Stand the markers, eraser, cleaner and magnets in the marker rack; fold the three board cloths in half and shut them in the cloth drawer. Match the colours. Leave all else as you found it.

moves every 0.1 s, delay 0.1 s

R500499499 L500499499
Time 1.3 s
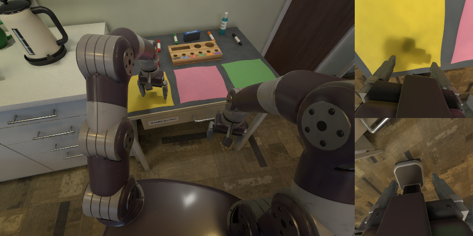C554 R542641325500600500599500484094e548535275 L472639381500600500599500484094e464548321 E510555

R500498499 L500498499
R500494499e500495500 L500494499e500495500
R500489499e500489501 L500488499e500489501
R500484499e500483502 L500483499e500484501
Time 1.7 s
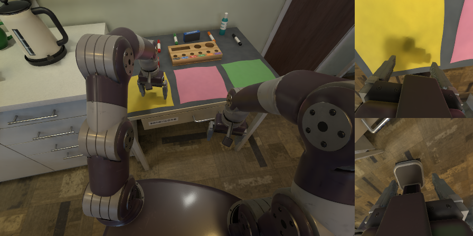C554 R542640325500600500599500484094e548536275 L472639381500600500599500484094e464549320 E510555

R500479499e500481500 L500480499e500481501
R500475499e500478498 L500475500e500478500
R500472499e500477498 L500472499e500477499
R500474499e500477499 L500473499e500478498
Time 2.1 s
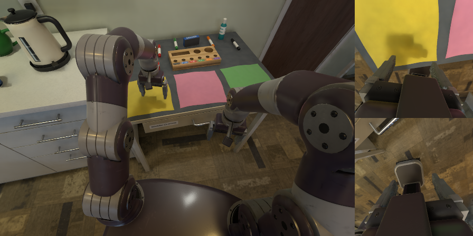C554 R542640325500600500599500484094e549536274 L472638381500600500599500484094e464549320 E510555

R500477499e500479500 L500477499e500479500
R500479499e500479501 L500478499e500479501
R500478499e500479501 L500478499e500479500
R500479499e500479501 L500479499e500479501
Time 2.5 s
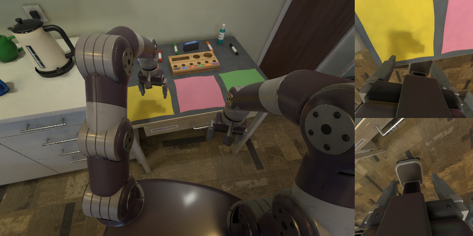C554 R542639325500600500599500484094e549536274 L472637381500600500599500484094e464549320 E510555

R500479499e500479501 L500478499e500479501
R500478500e500478501 L500477499e500479500
R500477499e500478500 L500476499e500479500
R500477499e500478500 L500478499e500479500
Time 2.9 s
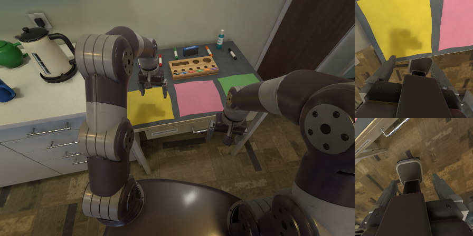C554 R542639325500600500599500484094e549536274 L472637381500600500599500484094e464549320 E510555

R500479499e500479501 L501479499e500480501
R500480499e500480501 L501479499e500481501
R500479499e500479501 L500479499e500480501
R500478499e500479500 L500478499e500479500
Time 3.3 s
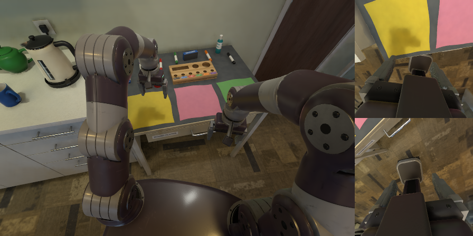C554 R542639325500600500599500484094e549536274 L472637381500600500599500484094e464549320 E510555

R500479499e500480500 L500478499e500479500
R500478499e500479500 L500477499e500479500
R500478499e500478501 L500478499e500480501
R500479499e500478502 L500479499e500480501
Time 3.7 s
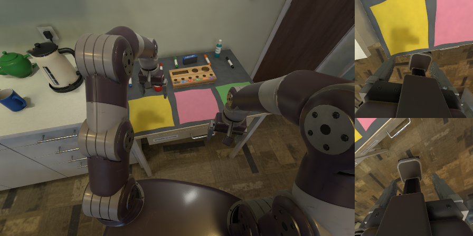C554 R542639325500600500599500484094e549536274 L472637381500600500599500484094e464549320 E510555

R500482499e500480503 L500482499e500481502
R500487499e500483504 L500487499e500484503
R500492499e500490503 L500492499e500490502
hold
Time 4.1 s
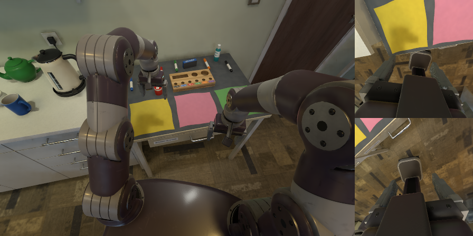C554 R542641325500600500599500484094e548536275 L472639381500600500599500484094e464549320 E510555

hold
hold
hold
L500499499
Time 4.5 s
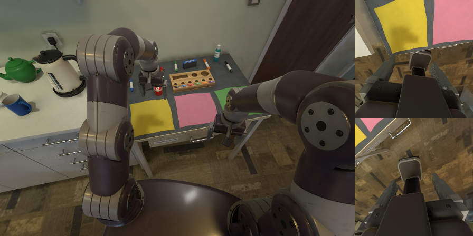C554 R542641325500600500599500484094e548535275 L472639381500600500599500484094e464548321 E510555

B502499501
B507495505
B516489512
B525483518
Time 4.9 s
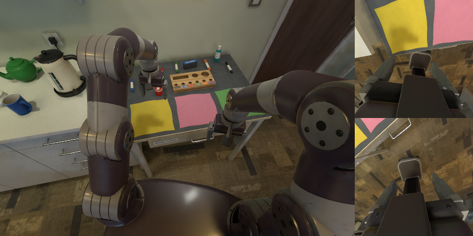C554 R543641325500600500599500484094e549535275 L472639381500600500599500484094e465548321 E510555

B534478524
R503501502 B541474529
B547470534
B552467537
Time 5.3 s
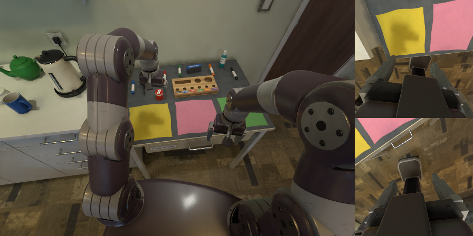C554 R542641325500600500599500484094e547535273 L472639381500600500599500484094e463548319 E510555

B556465540
B558464541
B558464541
B556465539
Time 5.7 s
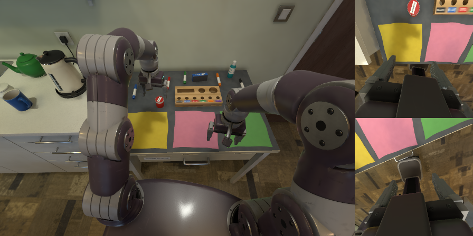C554 R542641325500600500599500484094e546535272 L472639381500600500599500484094e463548319 E510555

B554466538
B549469535
B543472531
B536477525
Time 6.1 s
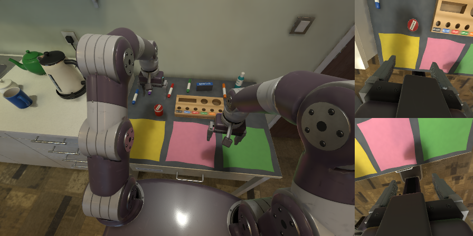C554 R542641324500600500599500484094e546535272 L472639380500600500599500484094e462548318 E510555

B528482519
B519488514
B509494507
hold
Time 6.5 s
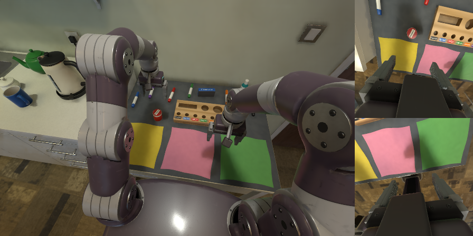C555 R542641324500600500599500484094e547535273 L472639380500600500599500484094e463548319 E510555

hold
hold
hold
hold
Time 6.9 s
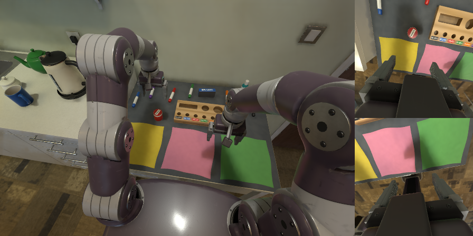C554 R542641325500600500599500484094e549535275 L472639381500600500599500484094e465548321 E510555

hold
hold
L500500498
L500505501
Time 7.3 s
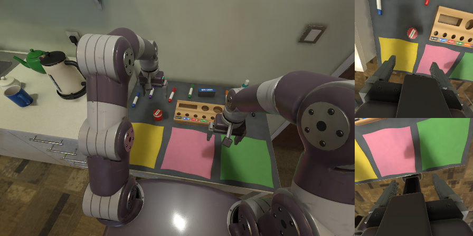C554 R542641325500600500599500484094e548535275 L472639381500600500599500484094e464548320 E510555

L500511504500500500495
L499521507
L498530509500500500496
L497536511
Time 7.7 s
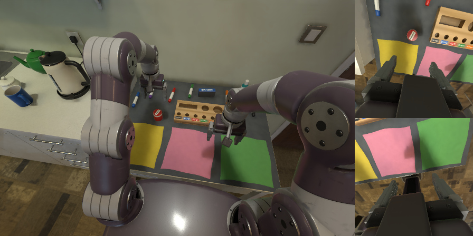C554 R542641325500600500599500484094e548535275 L472646383500600500599500484085e464551324 E510555

L497538512501500500496
L496539513
L496540514501500500496
L496538513
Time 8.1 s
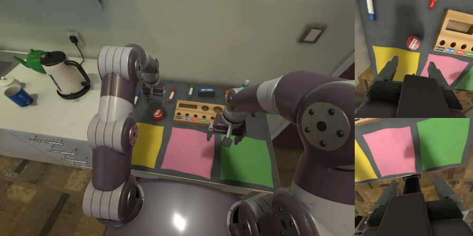C554 R542641325500600500599500484094e548535275 L470663389500600499599500484077e465562333 E510555

L497534511
L498524508
L499515505
L500506502
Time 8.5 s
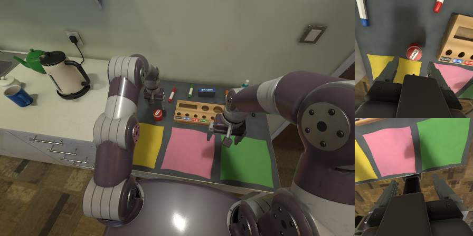C554 R542641325500600500599500484094e548535275 L469676393500600499599500484077e464573340 E510555

L500501500501499500503
hold
L500499499500500500496
hold
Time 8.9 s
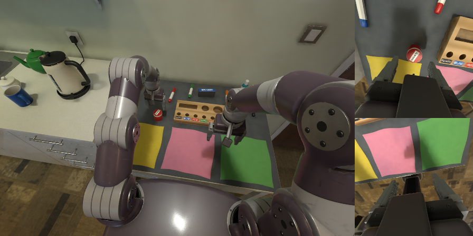C554 R542641325500600500599500484094e548535275 L469677394500600500599500485080e464575341 E510555

hold
hold
hold
L501498498
